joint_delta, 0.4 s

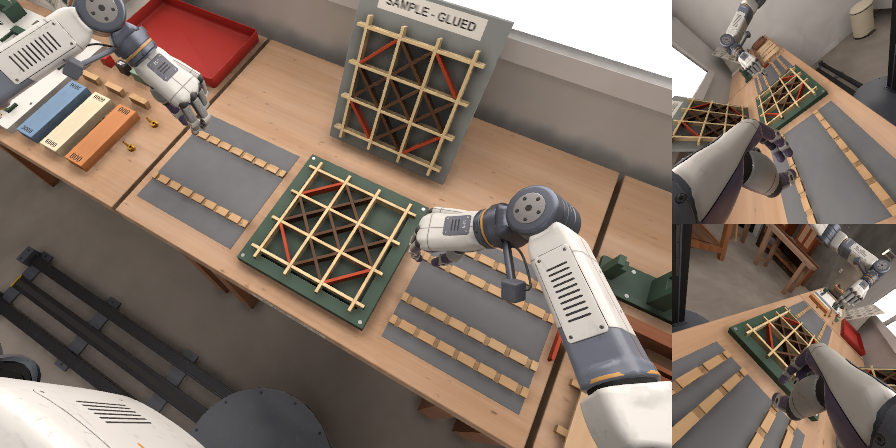R joints 91 43 -102 79 136 -69 -83, 552 -168 69, -3 9 -100, -27 96 9, 5, tips 15 32 124, 16 61 125, 6 43 74, -9 41 66, -21 39 59. L joints 91 62 -87 76 125 -84 -76, 550 349 139, 0 -1 -100, -2 100 -1, 17, tips 15 -31 124, 24 -62 125, 6 -62 125, -10 -40 66, -21 -39 59. Torso joints 652. Camera 262 -196 740, 36 27 -89, 52 -85 -5

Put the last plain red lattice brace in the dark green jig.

R507606490474505475476501t500500500i500500500m500500500r500500500l501500499 L501500500500500499501499t500500500i500500500m500500500l500500500 T499
